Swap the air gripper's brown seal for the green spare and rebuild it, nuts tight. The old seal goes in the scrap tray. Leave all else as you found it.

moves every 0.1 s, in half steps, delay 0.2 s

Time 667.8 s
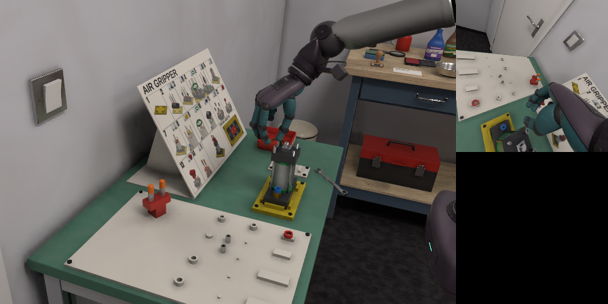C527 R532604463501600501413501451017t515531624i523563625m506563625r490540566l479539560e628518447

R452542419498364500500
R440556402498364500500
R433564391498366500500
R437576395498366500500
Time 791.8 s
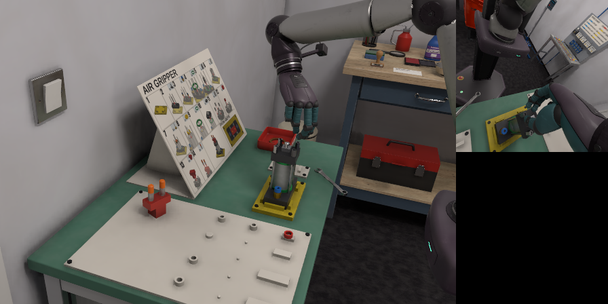C527 R550607480500600499541500409014t515532624i524561625m506562625r490540566l479539560e598529448

hold
hold
R502500500
hold
R502502500
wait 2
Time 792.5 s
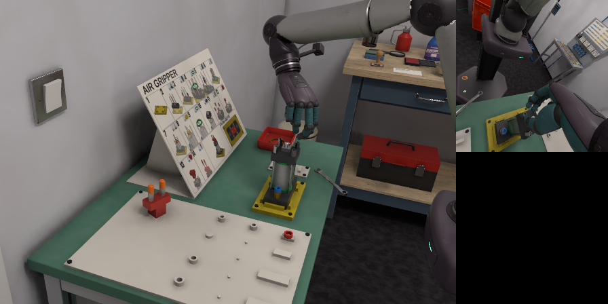C527 R550607480500600500543500410014t515532624i524561625m506562625r490540566l479539560e598529448

hold
R502514498
R502528498502500500500
R502536498
R502532498
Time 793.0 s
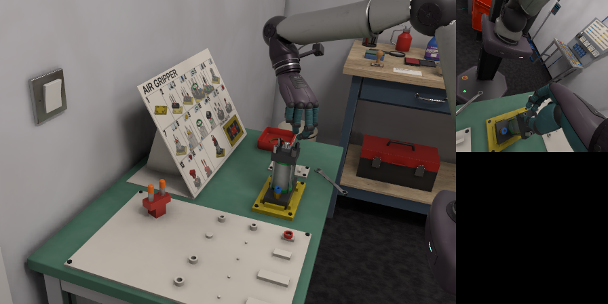C527 R550608480500600500543500410014t515532624i524561625m506562625r490540566l479539560e597529449

R502522500
hold
hold
hold
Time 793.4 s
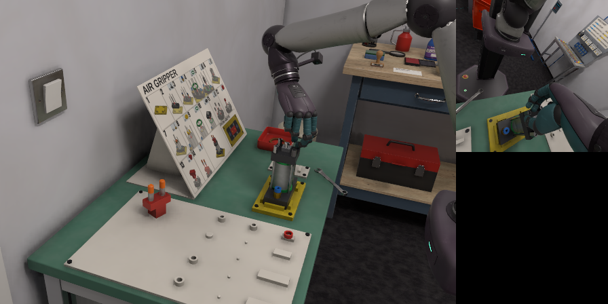C527 R550613479500600500543500410014t515532624i524561625m506562625r490540566l479539560e596530449

hold
Rt500504500i500496500m500496500
hold
Rt500504500i500496500m500495500
Rt500504500i500495500m500495500
Rt500499500m500495500
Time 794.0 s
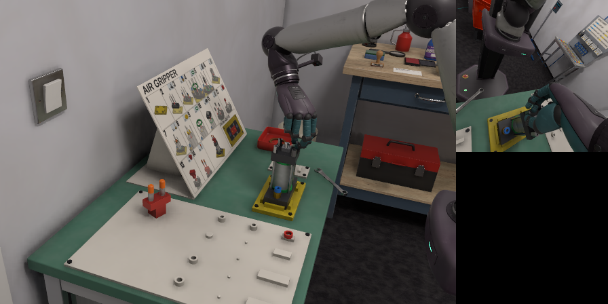C527 R550613479500600500543500410008t515535624i524558625m506558625r490540566l479539560e596530449

Ri500495500m501500500
Rt500502499i499497500m500499499
Rt500507498i499498499m500497498l500500499
Rt500511497i498497498m499495498r500500497l500500497
